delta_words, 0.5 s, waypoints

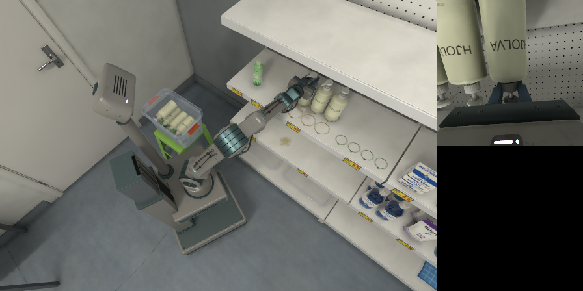R 364 833 773, 72 12 68, -69 -1 73, 28. Base. Camera 1890, -8 88 46, 100 9 0

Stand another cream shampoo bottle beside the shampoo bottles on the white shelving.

R left 2 up 8 away 1 tipaway 1 ccw 21 tipright 1 close 9 B500500500
